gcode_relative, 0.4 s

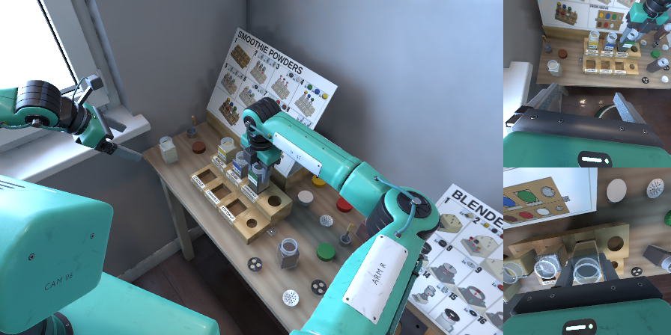R 625 -38 931, 0 0 -100, -48 -88 0, 46. L 490 262 1066, 50 -37 -79, -60 -80 0, 110. Base. Camera 64 -219 1624, 62 22 -75, 36 -93 2

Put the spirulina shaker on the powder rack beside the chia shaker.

T1 G91 G1 X-0.2 Y-1.4 Z-5.1 A0.0 B0.0 C0.0 S39.7
